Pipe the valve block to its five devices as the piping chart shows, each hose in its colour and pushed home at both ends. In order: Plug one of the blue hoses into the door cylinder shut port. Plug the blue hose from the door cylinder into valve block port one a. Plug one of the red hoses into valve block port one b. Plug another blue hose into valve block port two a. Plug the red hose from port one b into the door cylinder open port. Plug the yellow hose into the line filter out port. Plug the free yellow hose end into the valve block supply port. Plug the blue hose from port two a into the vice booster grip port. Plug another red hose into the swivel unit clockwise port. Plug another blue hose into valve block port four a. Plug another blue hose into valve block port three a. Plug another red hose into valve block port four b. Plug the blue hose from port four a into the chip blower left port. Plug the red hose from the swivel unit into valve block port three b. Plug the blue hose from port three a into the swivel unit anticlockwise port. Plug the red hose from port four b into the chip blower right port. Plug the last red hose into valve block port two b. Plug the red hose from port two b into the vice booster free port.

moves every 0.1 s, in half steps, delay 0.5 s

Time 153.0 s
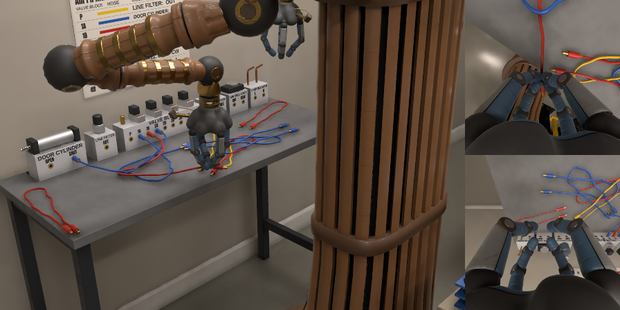C524 R539623758492599507400492504033t500474678i526500679m500526679r474500679e636602739 L478677644495600501443496582001t500509680i513497680m503488675r488502674e403585578

L447496490501464490500
L440496490501460490500
L438496490501456490500
L438496490503456489500t500483490i476503485m497512493r510498494
L438496492503458489500t500481488i472503482m497516490r513498492
L440496492505458491500i473503483m497514491r512498493
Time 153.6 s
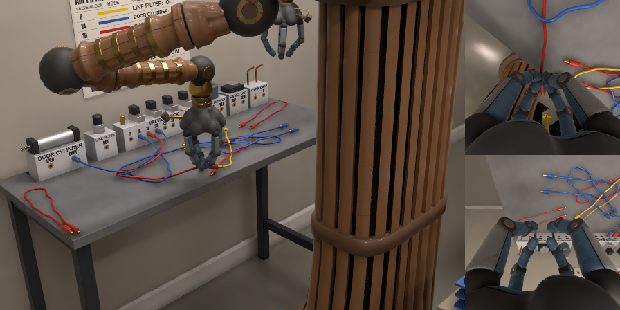C524 R539623758492599507400492504033t500474678i526500679m500526679r474500679e636602739 L472677644499600500432499574001t500509680i513497680m503488675r488502674e403584570

L440496490505458491500t500484490i476503485m497512493r510498494
L441498488507458492500t500481488i472503482m497516490r513498492
L440498490506456493500t500482489i473503483m497515491r512498493
L438500492506456495500t500485490i477503486m497511493r508498495
L435500493506456495500t500484490i475503485m497512492r510498494
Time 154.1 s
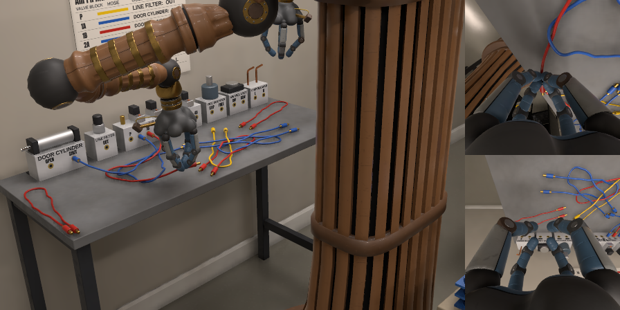C524 R539623757492599507400492504033t500474678i526500679m500526679r474500679e636602739 L456676642509600503409507541001t500508680i513497680m503488675r488502674e404586548

L439498494505456497500t500481488i472503482m497516490r513498492
L442498491504458499500t500484490i475503485m497512493r510498494
L442500491502458499500
L441502488502456499500t500485491i477503487m497510494r508498496
L441502488502456501500
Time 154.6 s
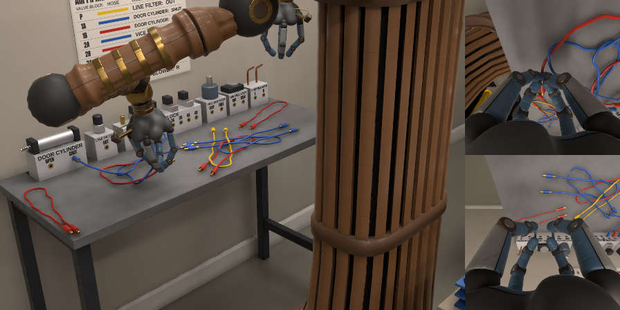C524 R539623757492599508400492504033t500474678i526500679m500526679r474500679e636602739 L439675640513598513401513502001t500508680i513497680m503488675r488502674e410589529

L441500488499456502500t500482489i473503483m497514491r512498493
L440502490498456501500t500484490i475503485m497512493r510498494
L442504491498456501500t500481488i471503481m497516490r514498491
L440500490498456501500t500478486i467503478m496520487r517498489
L438498490498456501500t500476484i464503474m496523484r520498486
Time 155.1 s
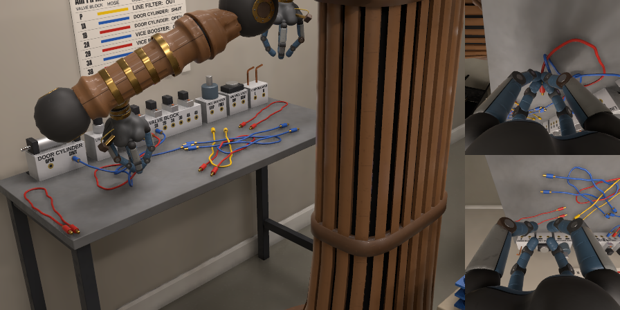C524 R539623757492599508400492504033t500474678i526500679m500526679r474500679e636602739 L422676639509597522409517462001t500508680i513497680m503488675r488502674e416594520

L438498492498456501500t500473481i461503470m496527481r524498483
L438500492498456501500t500471479i457503467m496530478r527498480
L439500494498456501500
L439502494496458501500
L439504501494462500500i457503466
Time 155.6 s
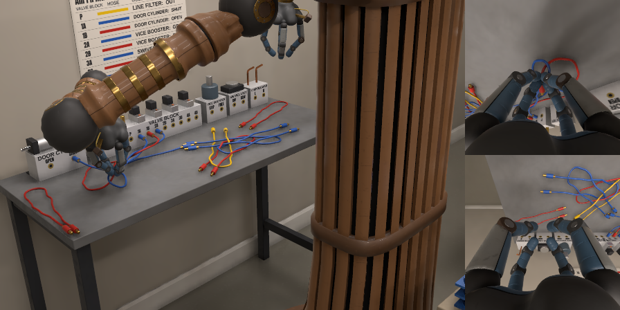C524 R539623757492599508400492504033t500474678i526500679m500526679r474500679e636602739 L405676637500597522433516428000t500508680i513497680m504488675r488502674e419598518

L438504504494466500500e478496546
L438504513492470498500e473490555
L440508519491476495500e470490564
L448512528489484495500
L454512534489492495500
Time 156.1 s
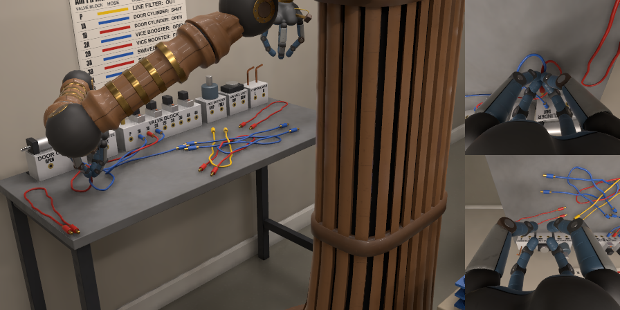C524 R539623757492599508400492504033t500474678i526500679m500526679r474500679e636602739 L388677635492598518468515406000t500507679i513497680m504488675r489502674e419602521

L466510529491498495500m496530477
L477506522494500498500
L490502512498500499500
hold
hold
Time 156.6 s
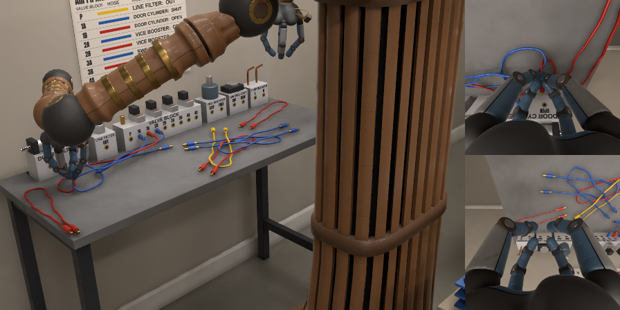C524 R539623757492599508400492504033t500474678i526500679m500526679r474500679e636602739 L372679640493599509494508401000t500507679i513497680m504488675r489502674e413600536

hold
hold
L494490507501502502500
L488484513505502506500
L487486515505502506500
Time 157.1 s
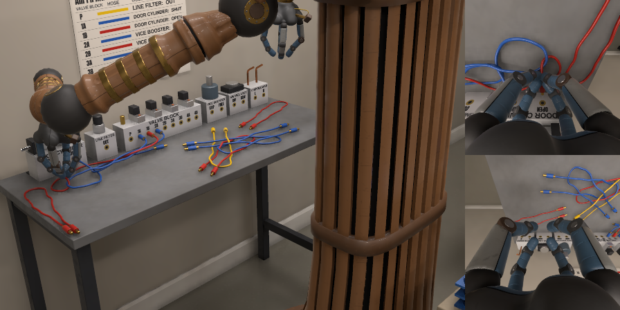C524 R539623757492599508400492504033t500474678i526500679m500526679r474500679e636602739 L367681645497600504497504400000t500507679i513497680m504488675r489502674e410599546

L490492514503500505500
L490496512501500502500
L491498508
L493500504
L495500503
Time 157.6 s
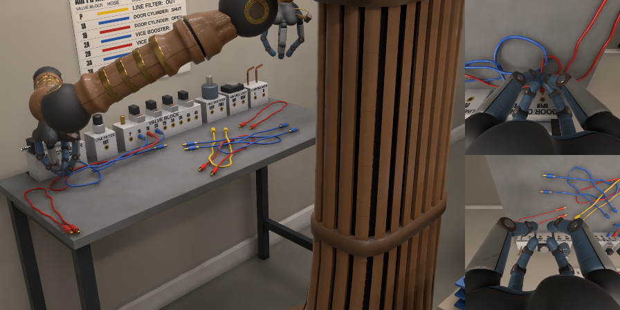C524 R539623757492599508400492504033t500474678i526500679m500526679r474500679e636602739 L365679647495600505496505400000t500507679i513497680m504488675r489502674e409598547

L494498505
L492498506
hold
hold
L499498498e498494499
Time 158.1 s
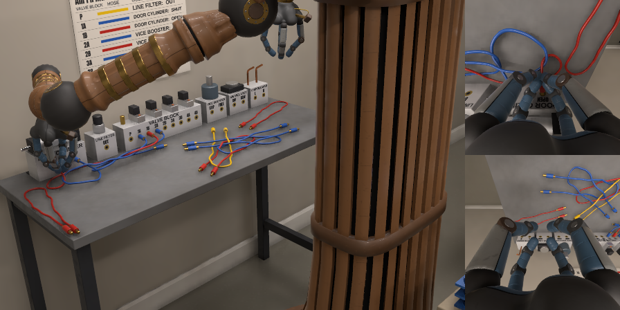C524 R539623757492599508400492504033t500474678i526500679m500526679r474500679e636602739 L362679650494600507496506400000t500507679i513497680m504488675r489502674e409598549

L505498491m496529478
L511498484
L518498482
L515496484
L512498487
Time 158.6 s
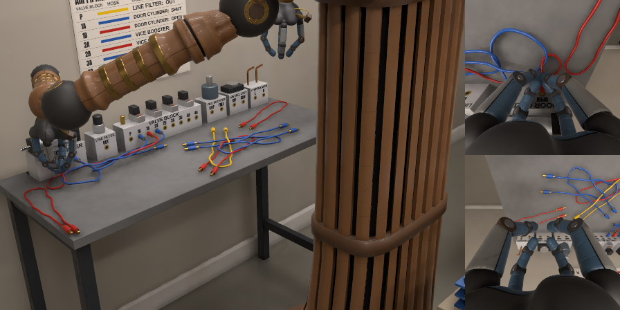C524 R539623757492599508400492503033t500474678i526500679m500526679r474500679e636602739 L362679650494600506496506400000t500507679i513498680m504489675r489502673e409598550

hold
hold
Lt500473481i460502469m496527480r524498482
Lt500478485i465502476m496522486r519498488
Lt500479486i467502477m496520487r517498489
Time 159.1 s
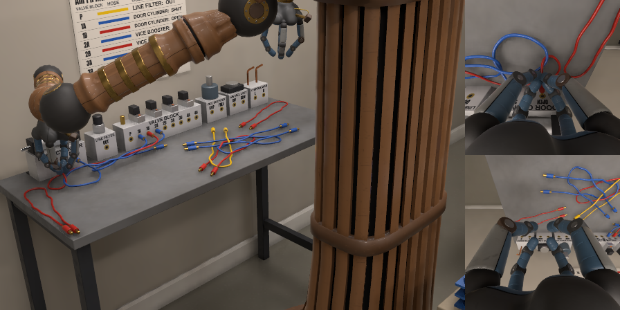C524 R539623757492599508400492504033t500474678i526500679m500526679r474500679e636602739 L365678647493600507496507400000t500507679i513498680m504488675r489502674e409598546

L498498501t500481488i471502481m496516490r514498492
L493500504501500502500t500485491i476502485m496511493r508498495
L491500508t500483489i472502482m496515491r512499493
L491500508t500480487i468502479m496518488r516499490
L491498508t500477484i465502475m496522485r519499487
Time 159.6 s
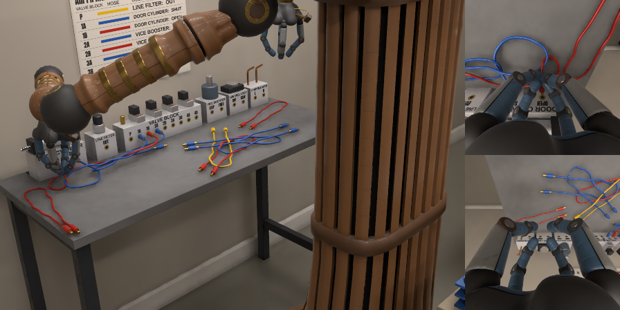C524 R539623757492599508400492504033t500474678i526500679m500526679r474500679e636602739 L365679646494600507496506400000t500507679i513498680m504488675r489502674e410598545

L491498508t500474482i461502471m496525482r523499484
L493498504t500472480i458502468m496528479r526499481
L495500503502500501500t500471478i457502465m496530477r527499479
L495500503
L493500504i457502466
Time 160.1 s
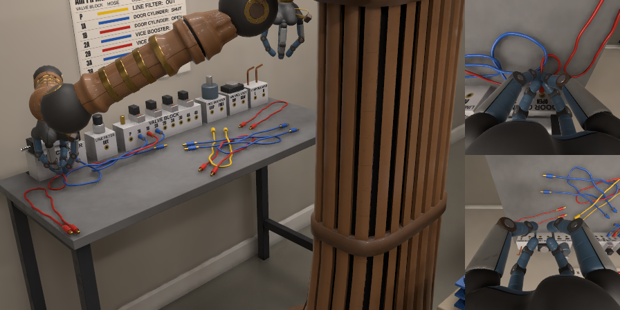C524 R539623757492599508400492504033t500474678i526500679m500526679r474500679e636602739 L363679648493599507496507400000t500507680i513498681m504488675r488501674e409598547

Lt500471479
L494498505r527498480
hold
hold
L501498498
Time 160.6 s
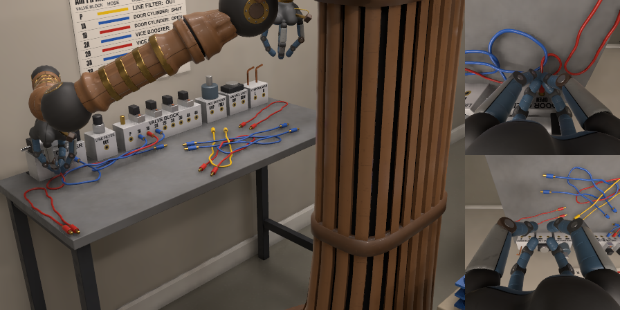C524 R539623757492599508400492503033t500474678i526500679m500526679r474500679e636602739 L362679649493599508496507400000t500507679i513498681m504489675r489502674e409598549

L507498492
L513500485e500496487
L516498482e501498484
L515496484t500490494i484502491m496505498r503498499
L512498489t500480487i469502479m496518488r516498490
Lt500471479i457502466m496530477r528499479
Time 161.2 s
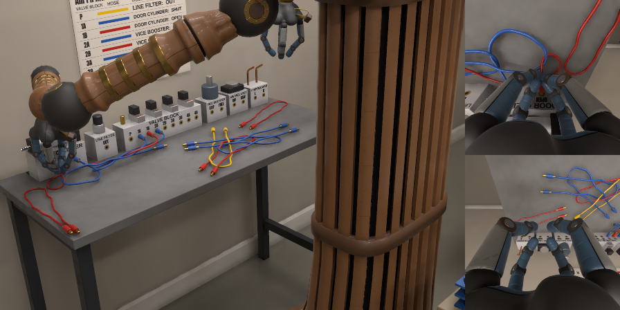C524 R539623757492599508400492504033t500474678i526500679m500526679r474500679e636602739 L362679649493599508496507400000t500507679i513498681m505489675r489502674e409598549

L501500496t500473481i459502469m496528480r526499482
L501500498t500476483i463502473m495524483r522499485
Lt500480487i469502479m495519488r516499490
Lt500476483i463502473m496524483r522499485
L498496501501500502500t500473481i460502470m496527480r525499482
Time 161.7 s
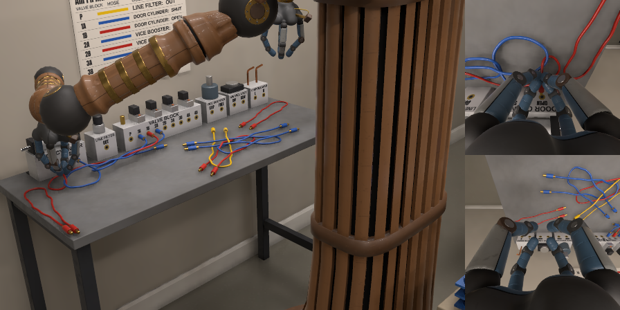C524 R539623757492599508400492504033t500474678i526500679m500526679r474500679e636602739 L365679646493599508496508400000t500507680i513498681m504489675r489501674e410599544

L492496506505500506500t500471479i457502466m496530477r528499479
L491496508
L491498508503500503500
L491498508
L494500507
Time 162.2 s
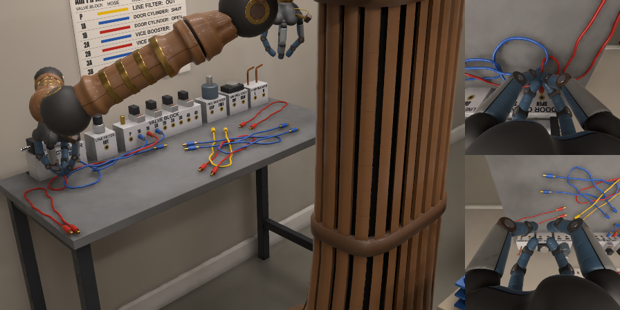C524 R539623757492599508400492504033t500474678i526500679m500526679r474500679e636602739 L365679646493599508496508400000t500507680i513498681m504489675r489501674e410599544

L494500505
L494500505
L494498505
L494498507
Lm495530477
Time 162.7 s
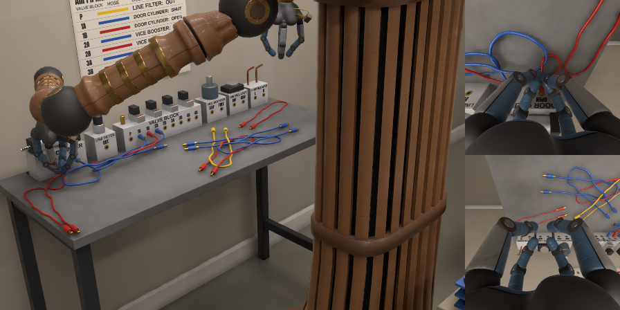C524 R539623757492599508400492504033t500474678i526500679m500526679r474500679e636602739 L362679648490599511496511401000t500507679i513498681m504489675r489501674e410599545

hold
L494498505
hold
hold
L500498500
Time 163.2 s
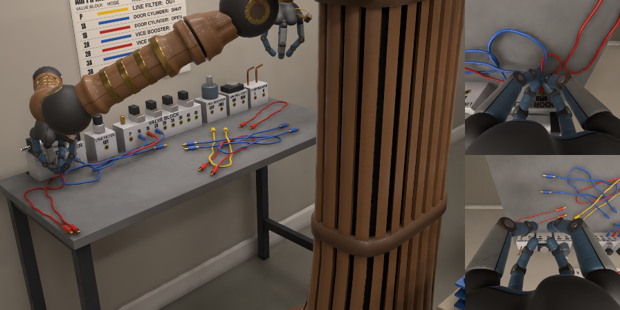C524 R539623757492599508400492503033t500474678i526500679m500526679r474500679e636602739 L362679649491599511496510401000t500507680i513498681m505489675r489502674e410599546

L506498495
L512500487
L516498482
L513498483
L510498488
L504498493t500473481i460502469m495527480r525498482
Lt500479485i467502477m495520486r518498488
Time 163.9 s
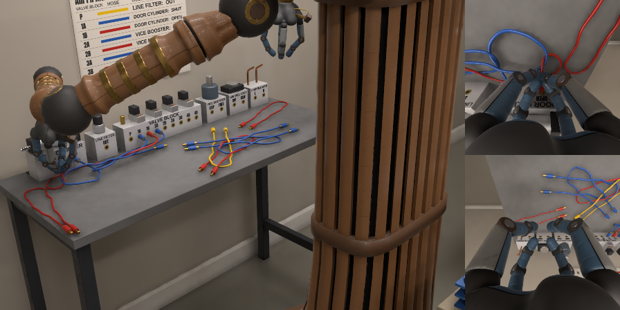C524 R539623757492599508400492504033t500474678i526500679m500526679r474500679e636602739 L362679649490599511496511401000t500507679i513498681m505489675r489502674e410599546

Lt500484490i474502484m495514492r511498494
Lm495513492
Lt500481488i470502481m495517490r515499491
Lt500478485i466502476m495520486r518499487
Lt500474482i461502471m495525482r523499483
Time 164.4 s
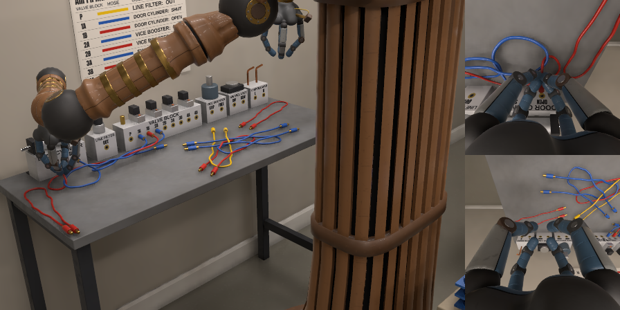C524 R539623757492599508400492504033t500474678i526500679m500526679r474500679e636602739 L365679646490599511496511401000t500507679i513498681m505489675r489502674e411601542

L497502503496496499500t500472479i458502467m495529478r527499480
L492502506495492496500t500470479i457502466m495530477r528499479
L491502510495494494500e487488536
L493500510497496497500
L491498508498498499500t500471478i457502465
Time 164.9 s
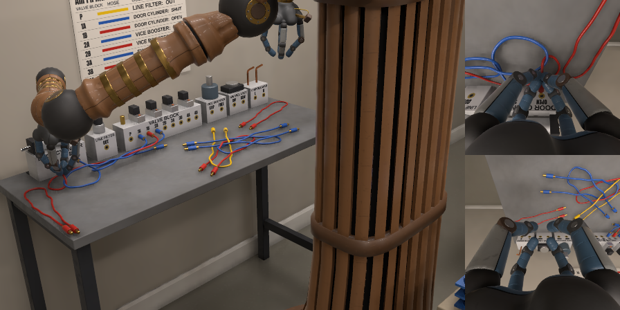C524 R539623757492599508400492504033t500474678i526500679m500526679r474500679e636602739 L365679646490599511496511401000t500508680i513498681m505489675r489501674e411600542

L494498507
L494498505
L495498503
L495498503
L494498505
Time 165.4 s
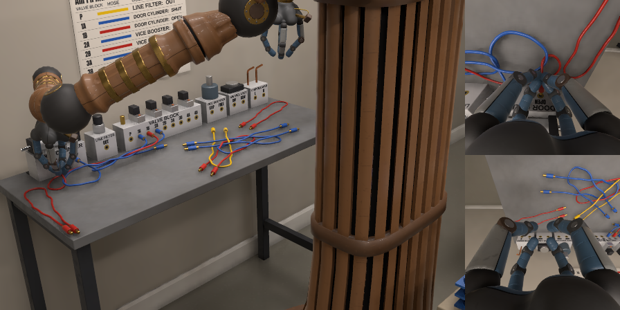C524 R539623757492599508400492504033t500474678i526500679m500526679r474500679e636602739 L363679648493599507501507400000t500507680i513498681m505489675r489501674e409599547

hold
hold
hold
L500498500510500509500
L502498501518500518500
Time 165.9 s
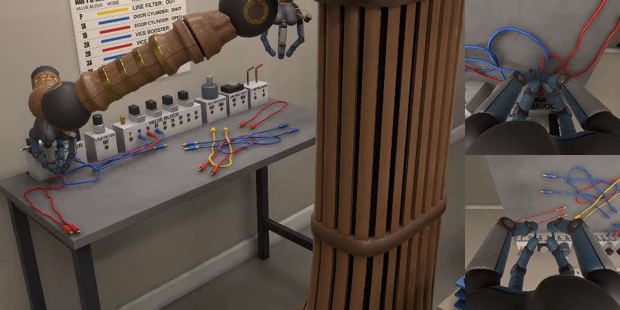C524 R539623757492599508400492504033t500474678i526500679m500526679r474500679e636602739 L361679650493600507501507400000t500507680i513498681m505489675r489501674e409598550

L501496502514500515500
L499494504506500508500
L494494507
L493494510
L491494510
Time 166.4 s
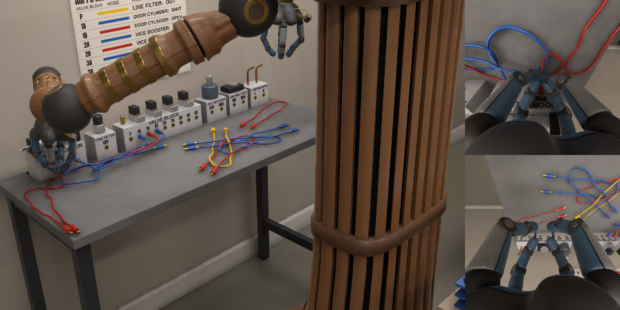C524 R539623758492599507400492503033t500474678i526500679m500526679r474500679e636602739 L361680650489599511501511401000t500507679i513498681m505489675r489501674e409599548

L491494510503500503500
L491494510r528498479
L491494510
L491494508
hold
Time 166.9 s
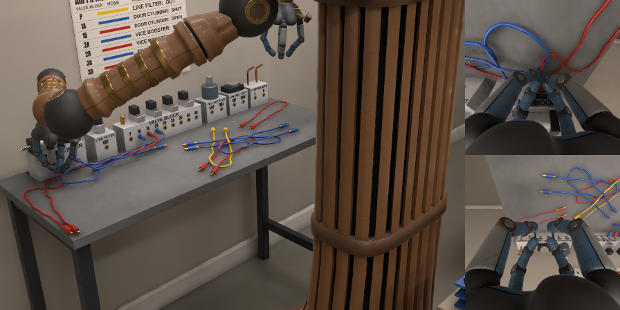C524 R539623757492599508400492503033t500474678i526500679m500526679r474500679e636602739 L361679651485598514500514401000t500507680i513498681m505489675r489502674e411601545

hold
L499494502t500474481i461501470m496526480r525498482
L502494499t500491491i480501484m496511492r510498493
L505494497t500511498i505502496m496492501r492498502
L505490497502500501500t500516501i513501499m496484504r485498505e498494499
L509474490499500498500t500518501i513501499m495482505e492482500
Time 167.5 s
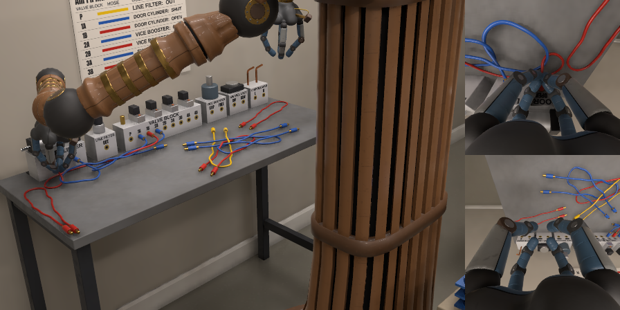C524 R539623757492599508400492503033t500474678i526500679m500526679r474500679e636602739 L360679652485598514501514401000t500507680i513499681m505489675r489502674e411601546

L517458486493500494500i510501501m496486505r488498504
L534452483486500485500t500503499i504500500m499496501r496499501
L554452487480502477500t500499500i500500501m500501500r499500500
L574458512481502480500
L593468538487502488500e487486550
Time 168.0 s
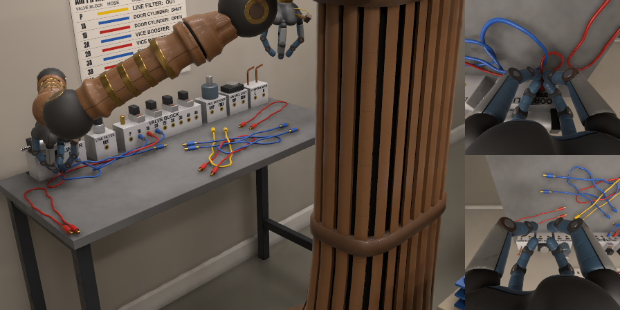C524 R539623758492599508400492504033t500474678i526500679m500526679r474500679e636602739 L360679652485598515501515401013t500517678i518500677m503484675r484502675e411601545

L601472553493504494500e491492550
L604470558e493496550
L603472560
L599474561500504500500
L594476562
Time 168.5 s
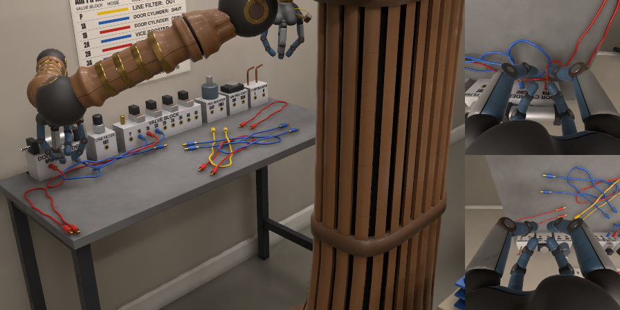C524 R539623757492599508400492504033t500474678i526500679m500526679r474500679e636602739 L372667650497600503501503400034t500527679i527500679m500473679r473500679e407594548

L588478556501504498500e499498565
L576480546e500494556
L562482535501502498500
L549486525
L533490514
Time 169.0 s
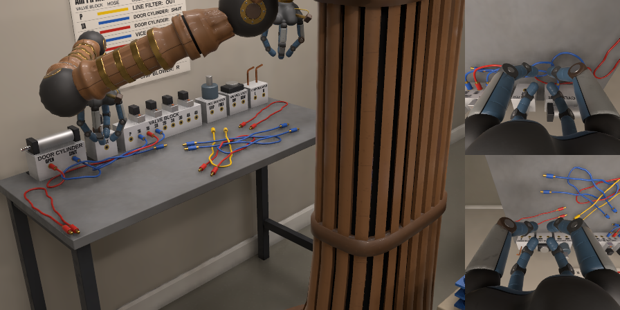C524 R539623757492599508400492504033t500474678i526500679m500526679r474500679e636602739 L399660666499600500498500400033t500526679i526500679m500474679r473500679e406594561

L517494505
hold
hold
hold
R506510495498500501500t500504500i496500500m500496500r504500500e517492499 L514502515500506500500
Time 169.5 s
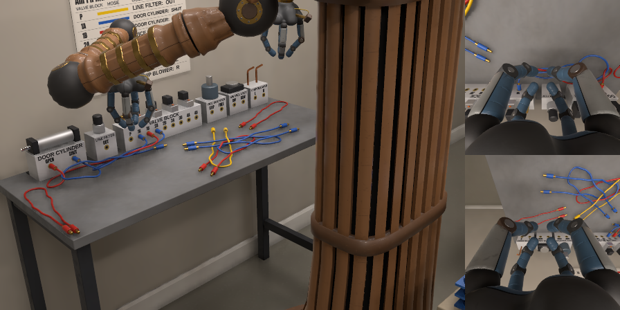C524 R539623758492599508400492504033t500474678i526500679m500526679r474500679e636602739 L418655678500600500496500400033t500526679i526500679m500474679r473500679e406593574

R509522492496500505500e535484494 L532506533501512502500
R516534490493498508500t500504500i495500500m500495500r505500500e544486486 L550508550503518503500
R521544487491498510500t500504500i495500500m500495500r505500500e553494478 L558510563503520503500
R523550486490498512500t500504500i495500500m500495500r505500500e558490474 L564512572503522503500
R521552485490498512500t500504500i495500500m500495500r505500500e560482474 L567514576505524504500
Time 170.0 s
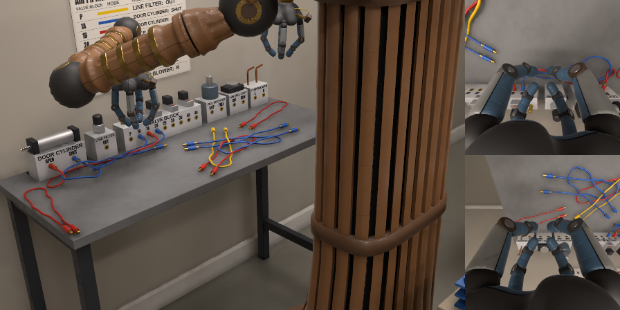C524 R539623757492599508400492504033t500474678i526500679m500526679r474500679e636602739 L420654679500600500496500400033t500526679i526500679m500474679r473500679e406594576

R523554486490498512500t500504500i495500500m500495500r505500500e555488471 L567512576508524502500
R524554484488498511500t500504500i495500500m500495500r505500500e545516461 L567510575506524502500
R522550482488498511500t500504501i494500500m500494500r506500500e535538454 L565510574506524502500
R522548484490498512500t500504501i494500500m500494500r506500500 L565512574508526502500
R517542486493498508500t500505500i494500500m500494500r506500500 L569512577508526502500e538496574
